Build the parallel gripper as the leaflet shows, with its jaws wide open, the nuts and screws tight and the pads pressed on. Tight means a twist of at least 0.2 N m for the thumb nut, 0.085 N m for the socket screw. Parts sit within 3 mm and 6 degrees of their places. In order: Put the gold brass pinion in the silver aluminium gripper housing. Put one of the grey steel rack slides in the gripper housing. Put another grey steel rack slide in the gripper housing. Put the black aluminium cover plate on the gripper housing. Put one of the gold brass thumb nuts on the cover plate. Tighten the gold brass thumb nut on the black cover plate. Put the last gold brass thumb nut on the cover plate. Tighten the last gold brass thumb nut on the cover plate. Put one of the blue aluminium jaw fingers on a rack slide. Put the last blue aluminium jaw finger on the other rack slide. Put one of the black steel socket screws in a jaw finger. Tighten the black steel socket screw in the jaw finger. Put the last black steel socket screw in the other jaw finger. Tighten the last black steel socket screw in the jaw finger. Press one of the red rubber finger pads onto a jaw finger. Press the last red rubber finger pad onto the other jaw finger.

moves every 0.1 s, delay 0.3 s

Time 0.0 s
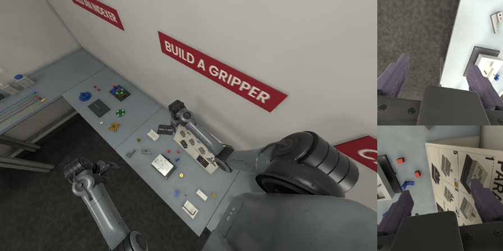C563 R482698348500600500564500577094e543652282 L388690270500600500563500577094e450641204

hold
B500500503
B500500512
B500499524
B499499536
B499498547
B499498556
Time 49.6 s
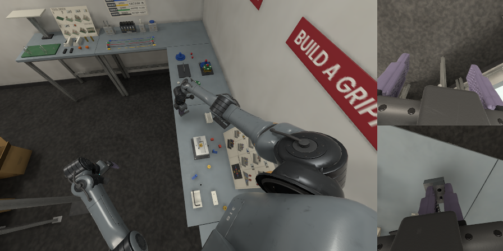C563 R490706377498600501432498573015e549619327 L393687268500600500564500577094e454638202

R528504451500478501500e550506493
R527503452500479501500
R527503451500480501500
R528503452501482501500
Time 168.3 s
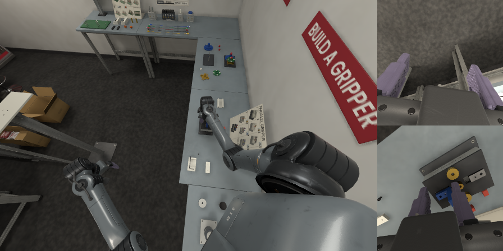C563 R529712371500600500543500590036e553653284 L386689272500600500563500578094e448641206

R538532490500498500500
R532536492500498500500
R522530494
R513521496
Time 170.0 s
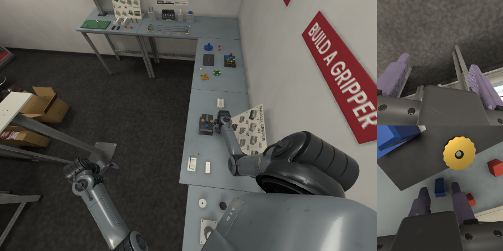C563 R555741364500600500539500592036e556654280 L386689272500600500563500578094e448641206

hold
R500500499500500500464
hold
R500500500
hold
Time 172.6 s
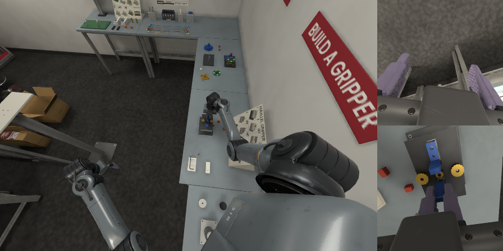C563 R534717380500600500401500512015e557649297 L386689272500600500563500578094e448641206

hold
hold
R499500500
hold
hold
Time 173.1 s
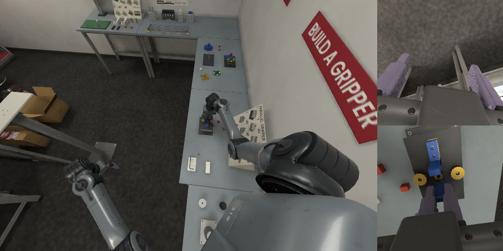C563 R534717381500600500401500510015e557649297 L386689272500600500563500578094e448641206

hold
R500500501
R500500503
R500500505
R501501505
R501501505
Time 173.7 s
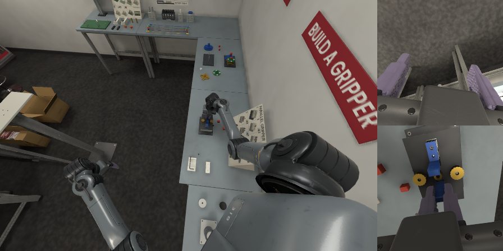C563 R534718381500600500401500510015e557649298 L386689272500600500563500578094e448641206

R501501504
R501501503
R500502500
R500502500
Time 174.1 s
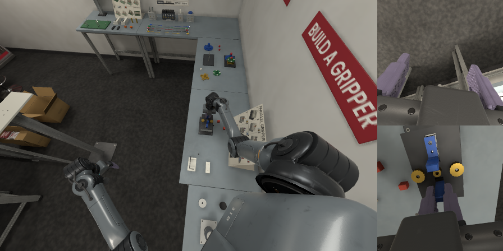C563 R534718383500600500401500510015e558648300 L386689272500600500563500578094e448641206

R500503500
R500502500
R499503500
R499504500
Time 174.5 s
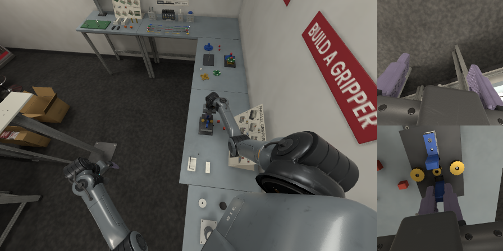C563 R534719384500600500401500510015e558648301 L386689272500600500563500578094e448641206

R499503500
hold
hold
R499501500500500501511
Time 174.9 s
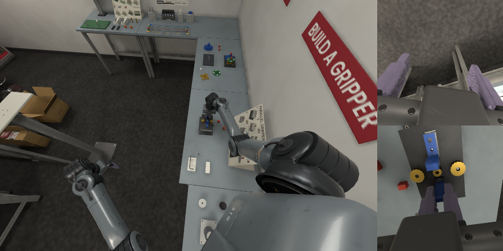C563 R534720384501600500401501510015e558648301 L386689272500600500563500578094e448641206

hold
hold
hold
R501497500
R501487500
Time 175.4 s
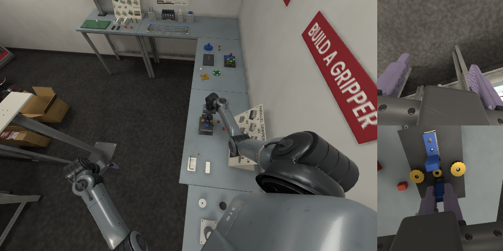C563 R534720384500600500401500510026e558648301 L386689272500600500563500578094e448641206

R501478499500504500500
R507481497500520501500
R515490495500538503500
R520498493499548504500
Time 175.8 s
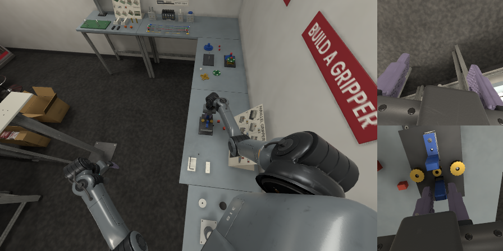C563 R534717384500600500401500511026e557648300 L386689272500600500563500578094e448641206

R521501493498550504500
R520507493497551504500
R520514493497551505500
R520525493496550505500
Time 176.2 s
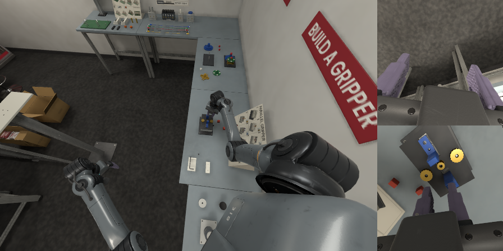C563 R542713381494600501430495572026e554651292 L386689272500600500563500578094e448641206

R519535493495546504500
R512541496497530502500
R505542499499513500500
R501535500e501497511
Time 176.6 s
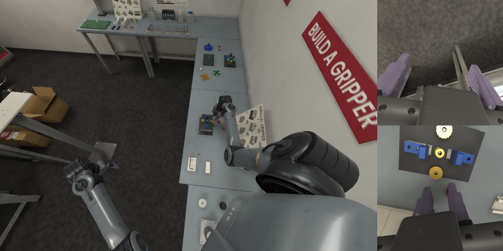C563 R551723378487599501499499600026e552652289 L386689272500600500563500578094e448641206

R500525500e500498509
R500513500
hold
R500500500500500500500
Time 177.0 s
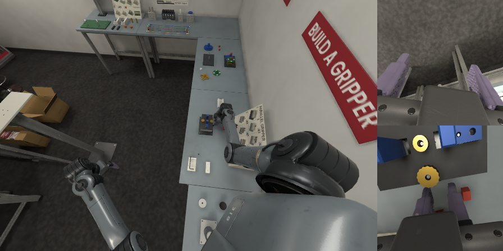C563 R552738377487599501511500599026e552651293 L386689272500600500563500578094e448641206

R499500500
hold
hold
R497507500
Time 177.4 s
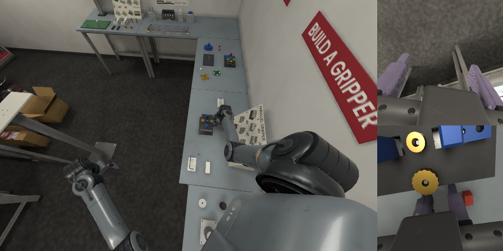C563 R552740377487599501511500599026e553651293 L386689272500600500563500578094e448641206

R494514500
R494515500
R497513501
hold
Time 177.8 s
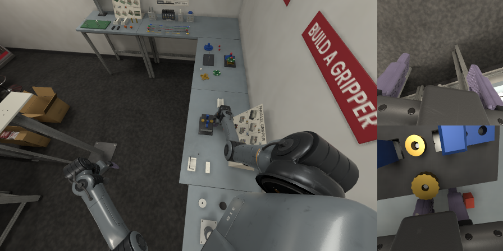C563 R550744377487599501511500599026e553650295 L386689272500600500563500578094e448641206

R500502500
hold
R500501499500500500474
R500500500
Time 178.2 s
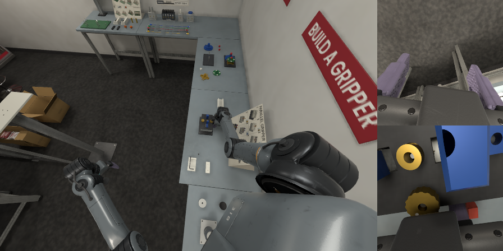C563 R550746378487599501511500599026e553649297 L386689272500600500563500578094e448641206

hold
hold
hold
hold
hold
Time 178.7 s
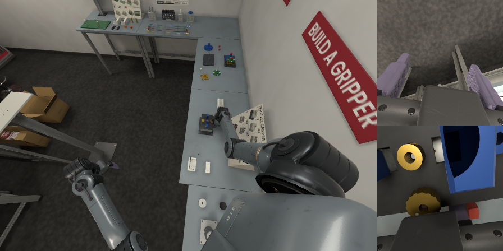C563 R550746378487599501511500599011e553649297 L386689272500600500563500578094e448641206

hold
R501489500
R502478500
R502473499
R502470499
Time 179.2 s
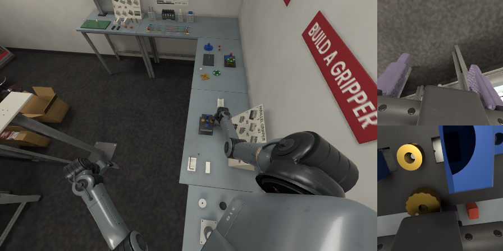C563 R550744378487599502511500599009e553650296 L386689272500600500563500578094e448641206

R501464500500499500500
R499459501500496500500
R494459505500484499500
R488462509500470498500
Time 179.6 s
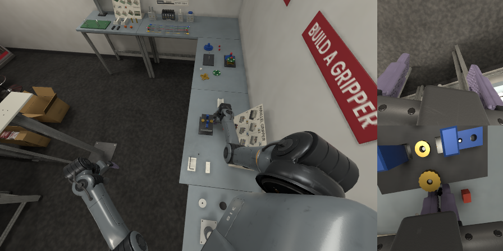C563 R551731378487599502510499599009e552652290 L386689272500600500563500578094e448641206

R485469513500460498500
R483477514500454498500
R483482514500452499500
R483485514499452500500
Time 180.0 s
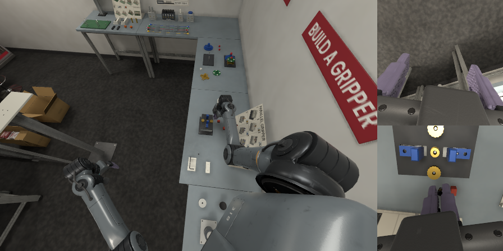C563 R547714381490599498470499595009e552651292 L386689272500600500563500578094e448641206

R484491514498452500500
R485500513498454501500
R488516511498463502500e505486526
R491529507498475502500
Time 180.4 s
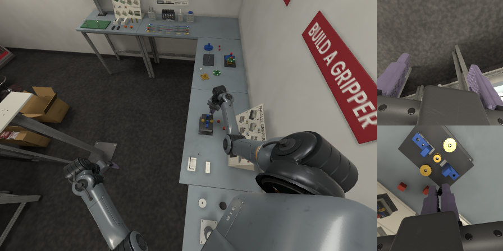C563 R538708388497599490409501542009e552646305 L386689272500600500563500578094e448641206

R496530503499487501500
R499523501
R500513500
hold
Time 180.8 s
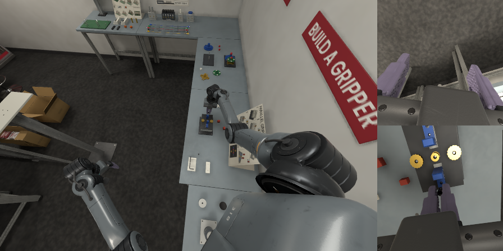C563 R535718390499599486401500510009e555639315 L386689272500600500563500578094e448641206

hold
hold
hold
R500501500
R501503500
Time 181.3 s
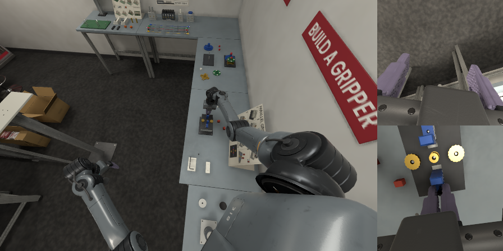C563 R535721390498599487401500511009e555639316 L386689272500600500563500578094e448641206

R501504500
R500503500
R500502500
R500502500
R500503500
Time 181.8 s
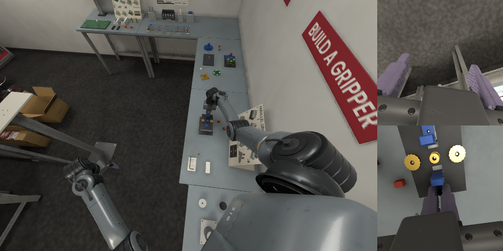C563 R535722390498599487401500511009e555639317 L386689272500600500563500578094e448641206

R500503501
R500504501
R500504500
R500503499
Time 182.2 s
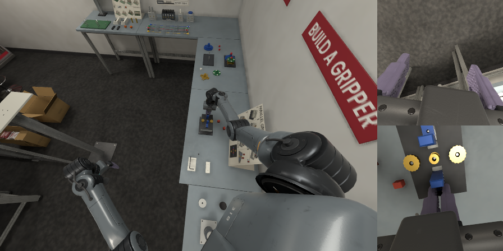C563 R535724390498599487401500511009e556638317 L386689272500600500563500578094e448641206

R500501500
hold
hold
R500501500503514498500
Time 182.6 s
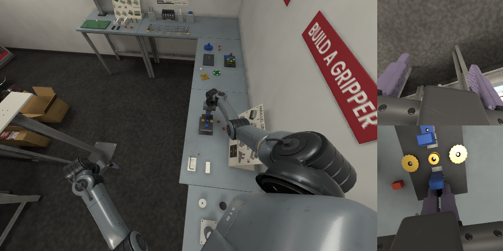C563 R535725390498599487401500511009e556638318 L386689272500600500563500578094e448641206

R500501500504530496500
R500501500500543495500
R500501500496552494500
R499501500497556493500
R499500500499557493500
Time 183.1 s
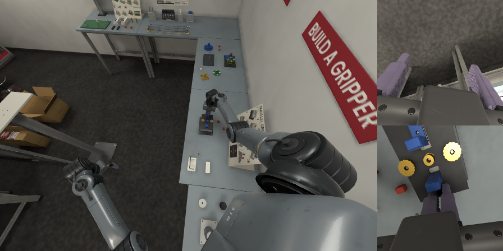C563 R535725391499599490413504548009e554641314 L386689272500600500563500578094e448641206

R499500500499557493500
R500501500499556493500e486497501
R500501500499556492500
R499500500499557492500
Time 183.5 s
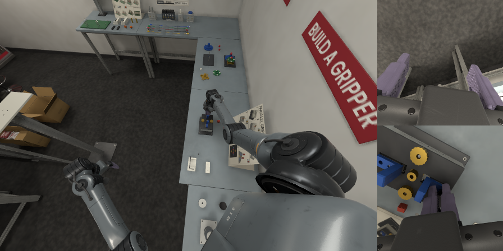C563 R535725391498599488470511595008e549641313 L386689272500600500563500578094e448641206

R499500500499557493500
R499500500499556493500
R500500500499556493500
R500500500499557493500
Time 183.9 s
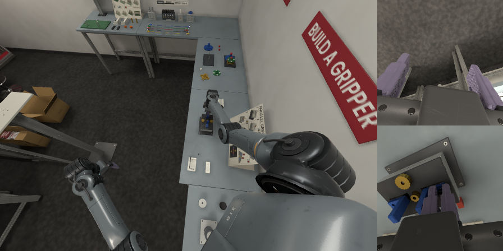C563 R535725391498599488562511578008e544639314 L386689272500600500563500578094e448641206

R500500500499557493500
R500500501499556493500
R500499501499556493500
R500499500499556493500
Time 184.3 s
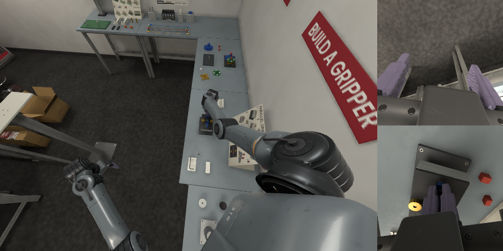C563 R535725390498599488599503514008e538633320 L386689272500600500563500578094e448641206

R500500500499556493500
R500500500499555493500
R500500500498555492500
R500500500498554493500
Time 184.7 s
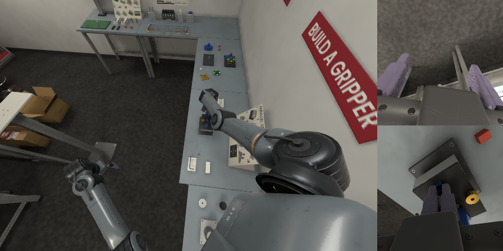C563 R535725390498599488567492426008e536626326 L386689272500600500563500578094e448641206

R500500500499547494500
R500500500500536495510
R500499500500520497507
hold
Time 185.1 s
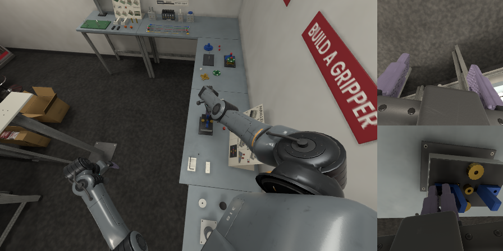C563 R535725390498599487501487401008e537621331 L386689272500600500563500578094e448641206

R500500500
R500500500499497501500
R500497502500486502500
R501494504501472503500
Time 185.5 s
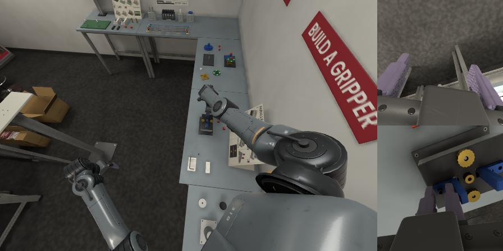C563 R535725391499599488476488404018e537620332 L386689272500600500563500578094e448641206

R500496501500458505500
R500499500500449507500
R500500500501446507500
R500501499501445507500
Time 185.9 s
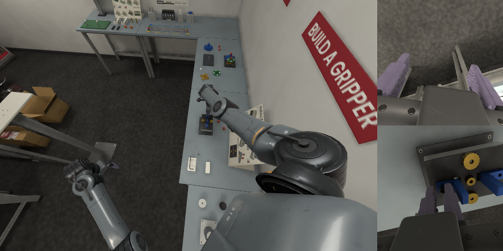C563 R535723391499599487516488402015e536621331 L386689272500600500563500578094e448641206

R499500500501445507500
R500500501501445507500
R500501500501445507500
R501501499501446507500
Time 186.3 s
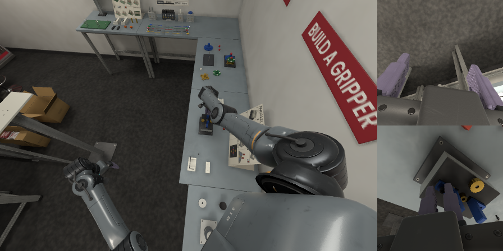C563 R535723392499599488584494446015e536626326 L386689272500600500563500578094e448641206

R500500500500445507500
R500500500501445507500
R500500500501445507500
R500501499501446507500
